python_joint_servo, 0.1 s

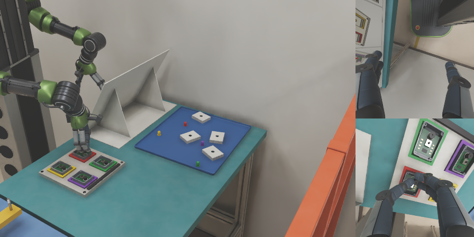R joints -10 -32 113 34 -78 81, 255 -143 915, 12 -9 -99, 18 -98 11, 3, tips 0 -10 145, 12 8 146, -12 11 147. L joints -4 -49 124 0 -108 -1, 99 220 945, 12 -1 -99, -99 9 -12, 126, tips 0 75 145, 12 -74 147, -12 -74 147. Torso joints 832. Base. Camera 872 -1138 1695, -23 83 -50, 96 27 1
right.servo_j([-0.181, -0.560, 1.971, 0.601, -1.359, 1.419])
right.gripper.move(0.003)
right.move_thumb(0.000, -0.010, 0.145)
right.move_index(0.012, 0.008, 0.146)
right.move_middle(-0.012, 0.011, 0.147)
left.servo_j([-0.076, -0.858, 2.168, -0.006, -1.885, -0.012])
left.gripper.move(0.126)
left.move_thumb(0.000, 0.075, 0.145)
left.move_index(0.012, -0.074, 0.147)
left.move_middle(-0.012, -0.074, 0.147)
torso.move(0.832)
base.move(0.000, 0.000, 0.000)

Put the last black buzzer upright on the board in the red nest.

right.servo_j([-0.193, -0.558, 1.968, 0.596, -1.358, 1.428])
right.gripper.move(0.000)
right.move_thumb(0.000, -0.006, 0.144)
right.move_middle(-0.012, 0.004, 0.144)
